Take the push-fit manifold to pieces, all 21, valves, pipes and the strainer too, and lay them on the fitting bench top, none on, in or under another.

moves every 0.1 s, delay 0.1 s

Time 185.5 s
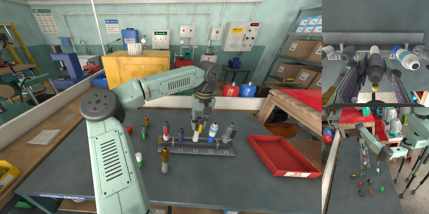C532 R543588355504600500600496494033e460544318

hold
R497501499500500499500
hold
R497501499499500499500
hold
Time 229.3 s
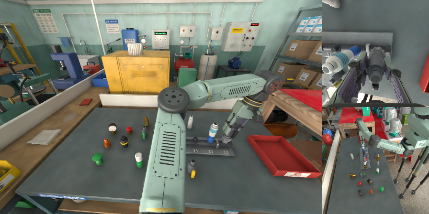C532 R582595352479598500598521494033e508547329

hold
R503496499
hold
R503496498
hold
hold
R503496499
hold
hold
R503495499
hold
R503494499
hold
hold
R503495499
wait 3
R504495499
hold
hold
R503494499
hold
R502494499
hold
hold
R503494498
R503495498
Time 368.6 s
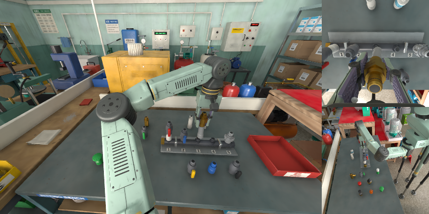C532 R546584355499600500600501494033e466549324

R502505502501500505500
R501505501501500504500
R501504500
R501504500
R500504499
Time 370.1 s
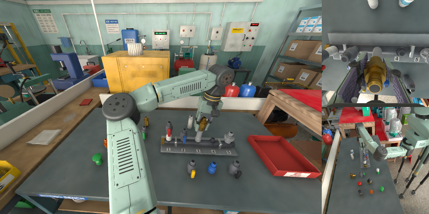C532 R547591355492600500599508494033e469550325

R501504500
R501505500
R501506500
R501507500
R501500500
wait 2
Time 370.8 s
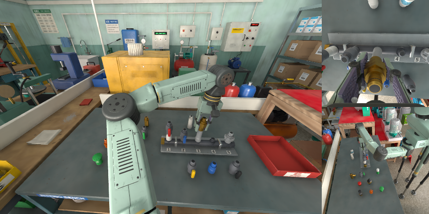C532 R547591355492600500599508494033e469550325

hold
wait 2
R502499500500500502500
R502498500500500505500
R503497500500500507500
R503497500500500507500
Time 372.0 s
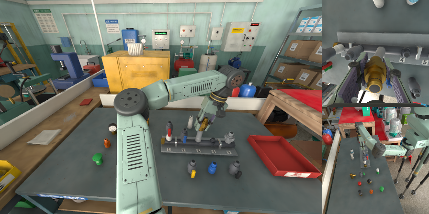C532 R548591355476597500597524494033e477547327

R506496500501500509500
R506496500500500508500
R506496500500500507500
R506496500501501507500
hold
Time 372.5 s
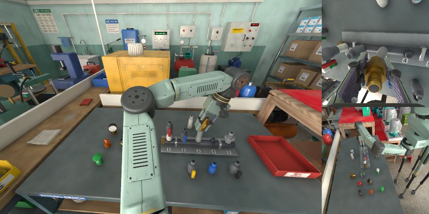C532 R548591355469595499595531494033e482545327

R506496500501501506500
R506496500501500506500e516492499
hold
hold
hold
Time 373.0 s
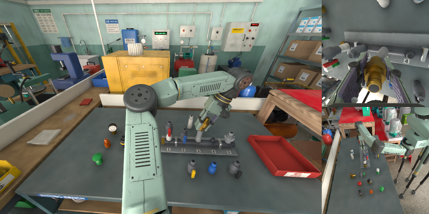C532 R548591355465594500594535494033e484544327

hold
hold
hold
R506496499
hold
R506496499500501502500
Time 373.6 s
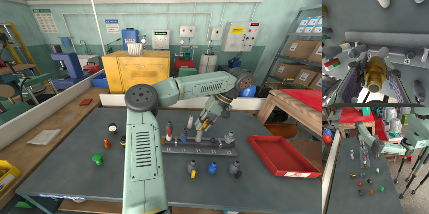C532 R548591355464593500593536495033e485543327

hold
hold
hold
R505496499
hold
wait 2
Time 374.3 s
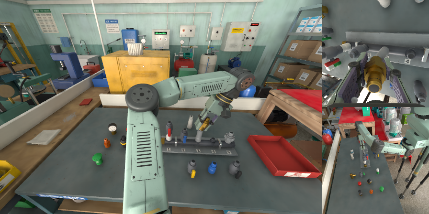C532 R548591355463593500593537494033e486543327

R505496499
hold
hold
R505496499
hold
R505496499
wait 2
R505496499
hold
R505495499
hold
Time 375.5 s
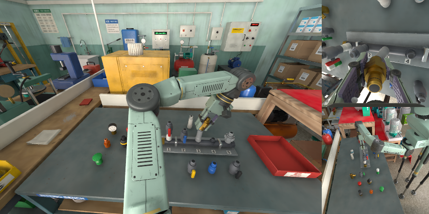C532 R548590355462593500592538494033e486543327

R505496499
hold
R505496499
hold
R506496499
hold
hold
R505496499
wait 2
R506495499
hold
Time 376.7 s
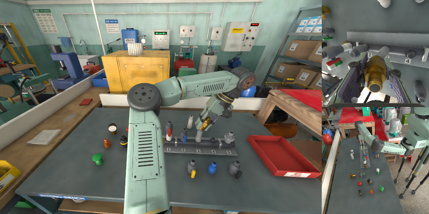C532 R549590355461592500592539494033e487543327

R506495499
hold
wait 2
R506497499e502495499
hold
hold
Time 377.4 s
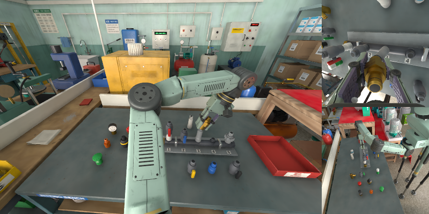C532 R549590355461592500592539494033e488542327

hold
hold
hold
hold
hold
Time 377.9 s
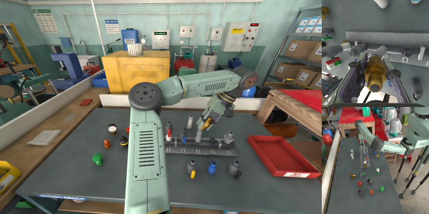C532 R550589355462593500592538494033e488542327

R499500500
hold
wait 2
R500493500
R501488501e504490495
R506486505
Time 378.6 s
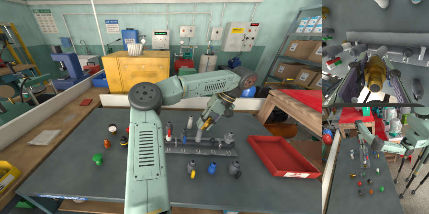C532 R550589355462593500592538494033e488542326

R512487510e517490496
R520496517500500499500
R527504522501500496500
R534509526501500492500
R539509530501500489500
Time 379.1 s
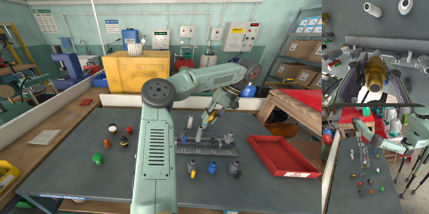C532 R558585362465594500593535494033e498539326

R542510534501500485500
R541512536501500483500
R539514535501500484500
R537517533501501486500
R533525528501501490500
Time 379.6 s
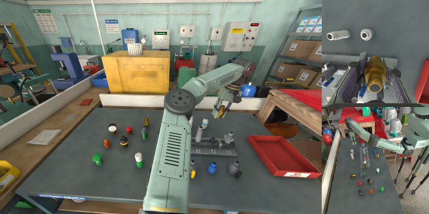C532 R580591380489599499599511494033e515549329

R525532522501500494500
R516535514
R507534507
R501530502
R499527501
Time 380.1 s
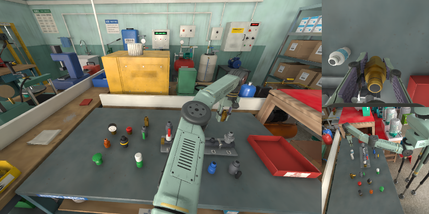C532 R591607389499600499600501494033e526560329

R499522500
R499517499
R500512499
R500508500
R501504500
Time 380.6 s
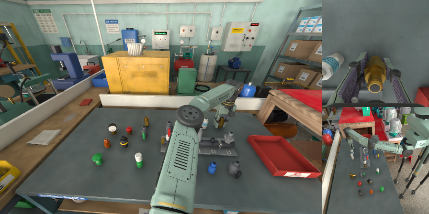C532 R591618389499600500600501494033e523565331

hold
hold
hold
R500500499
R500501499
R500502499
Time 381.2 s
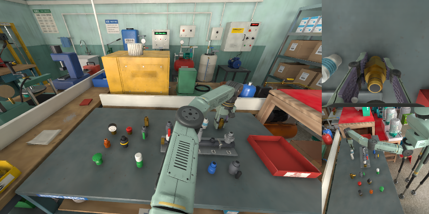C532 R591620389499600500600501494033e523566331

hold
R500501500
R500502500
R500502500
R499501499
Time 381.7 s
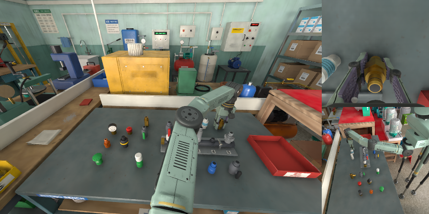C532 R591621389499600500600501494033e522566332

R499501499
R500502499
R500502500
R500500500
hold
hold
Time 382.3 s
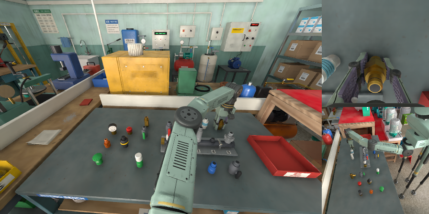C532 R591621389499600500600501494033e522567332

hold
hold
hold
R500500500500500500517
hold
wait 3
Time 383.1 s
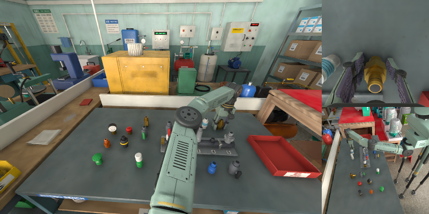C532 R591621389499600500600501494051e522567332

hold
hold
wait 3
R500494500
R499488500
R500481499
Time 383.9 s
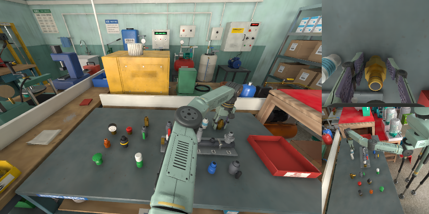C532 R591620389499600500600501494050e522566332

R500475500
R501469500
R501465500
R501460498
R501459493500500500512
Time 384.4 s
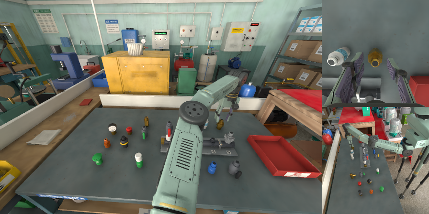C532 R591604389499600500600501494050e525559329

R499465481
R496476470
R492488464
R491498462
R491502463
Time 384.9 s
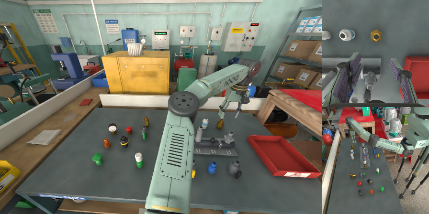C532 R589590375499600501600501494062e516550329

R492502465
R493501467
R494501469
R494503472
R495507477
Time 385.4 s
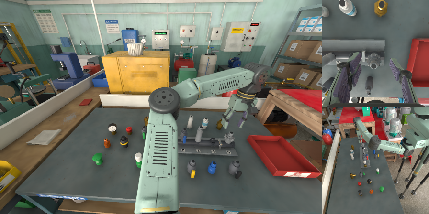C532 R585591357500600501600501494062e502548330

R497515486
R499521495
R499522500
R500519501
R500516501
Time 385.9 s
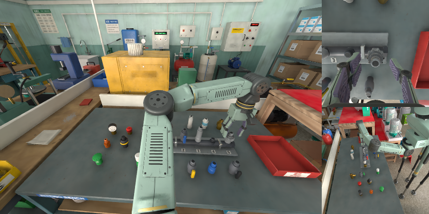C532 R584600352499600500600501494062e497550331

R500514500
R500514500
R501512501
R501509501
R500507500
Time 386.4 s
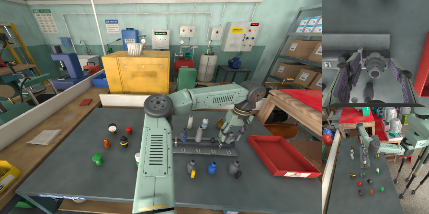C532 R584607352499600500600501494062e497554332

hold
hold
R500500500
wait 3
R500500500500500500469
hold
R499500500
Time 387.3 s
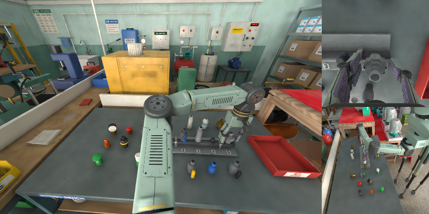C532 R584608352499600500600501494061e497555332

hold
hold
hold
hold
hold
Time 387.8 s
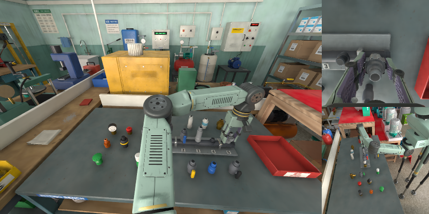C532 R584608352500600500600500494041e496555332

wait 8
R499499500
R499497501
R499496500
R499495500
R499494500
R499493500
R500494500
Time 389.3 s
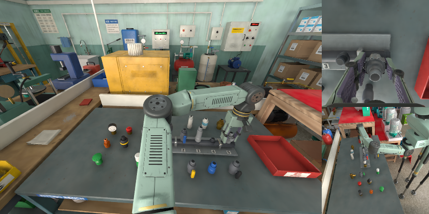C532 R584608352500600500600500494041e496555332

R500498500
R500497499
R500496499
R500496499
R500495500
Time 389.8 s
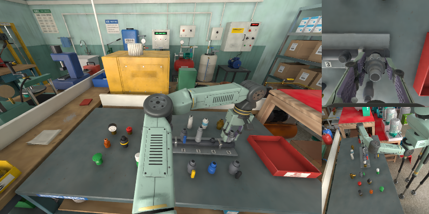C532 R584606352500600500600500494041e497554332

R500494500
R500495500
R500495501
R500495501
hold
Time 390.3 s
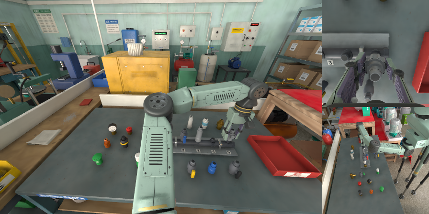C532 R584603352499600500600501494041e497553332

hold
hold
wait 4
R501495499
R503491497
R509493492
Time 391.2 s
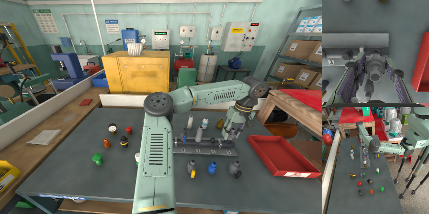C532 R584601352499600500600501494041e497552331

R514497486
R518499479
R520500474
R518500468
R514500463
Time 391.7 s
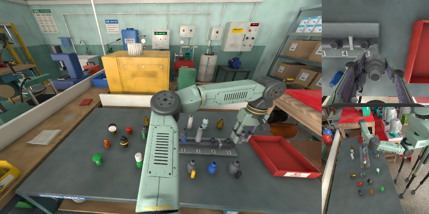C532 R592600343499600500600501494041e504550331

R506503461e502493497
R500508462
R499516473
R501522482
R501524491
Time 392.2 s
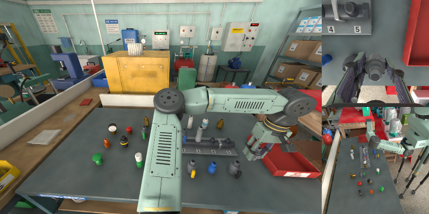C532 R595603324499600500600501494041e506548330

R500523497
R500519500
R500517500
R500513499
R500508499
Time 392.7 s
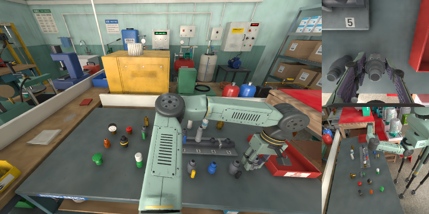C532 R596615322499600500600501494041e506553332

hold
R500501500
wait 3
R500500500
R500502500
R500503500
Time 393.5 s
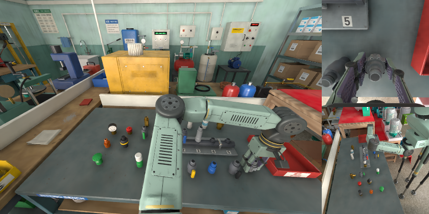C532 R596617322499600500600501494041e506554332

R500503500
hold
R501501500
R501502500
R501503500
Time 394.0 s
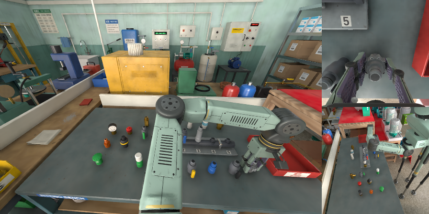C532 R596618322499600500600501494041e506555332

R500503500
R500502500
R500500500
hold
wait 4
R500500500500500500515
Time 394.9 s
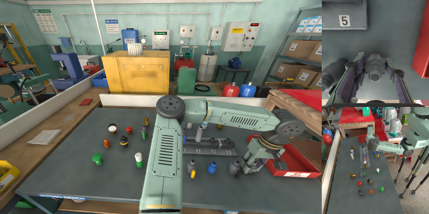C532 R596619322499600500600501494041e507555332

R500500500500500500512
hold
hold
hold
hold
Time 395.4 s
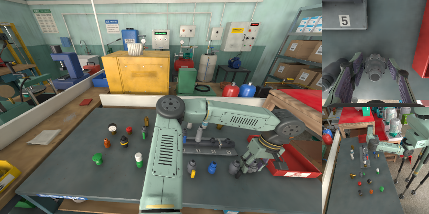C532 R596619322499600500600501494053e507555332

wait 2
R500495500
R501489500
R501482500
R500476500
R499469500
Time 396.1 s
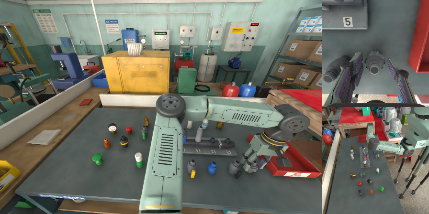C532 R596613321499600500600501494053e507554331

R499464501
R497458503
R492457506
R483459512
R475466517500500500489
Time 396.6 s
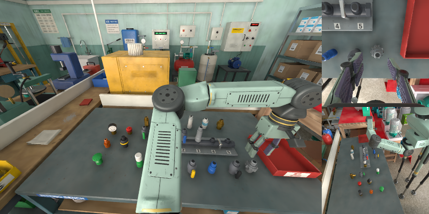C532 R593592324500600500600500494053e505545328

R467478521
R462488524
R462496523
R463500522
R465502522
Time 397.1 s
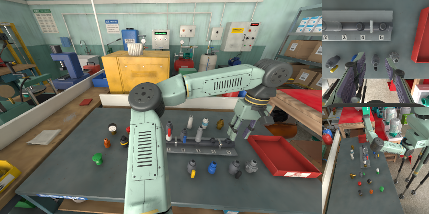C532 R575583335500600500600500494042e489542327

R467502523
R470500522
R471499520
R473500519
R474500519
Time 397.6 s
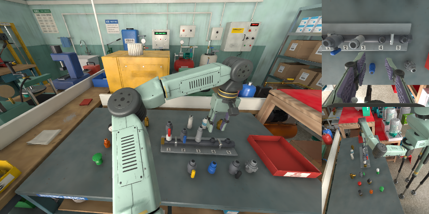C532 R558583347500600500600500494042e474546325

R476501518
R480503514
R486512509
R491519504
R497520501e494506500
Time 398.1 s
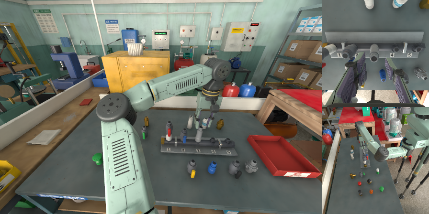C532 R547587354500600499600500494042e466549324

R500519501
R500517500
R500515501
R500512500
R500511499
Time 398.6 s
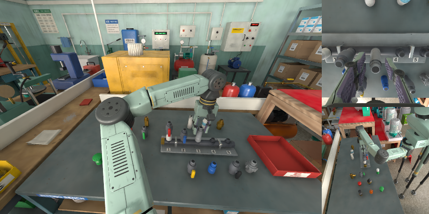C532 R547596355500600500600500494042e464553324

R500509500
R501506501
R501503501
hold
hold
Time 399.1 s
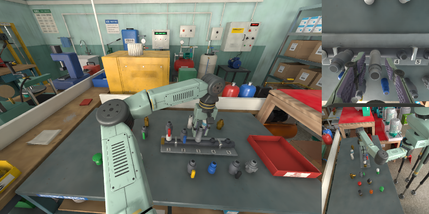C532 R547600355500600500600500494042e463555325

R500500500500500500472
hold
R499500500
hold
hold
hold
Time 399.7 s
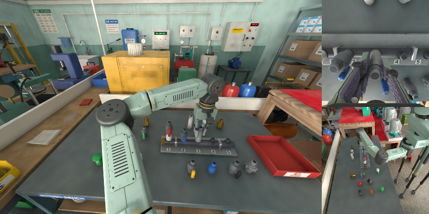C532 R547600355500600500600500494024e463555325

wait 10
R499499500
R499498500
R499497500
R499496500
R499495499
R499494499
R500493499
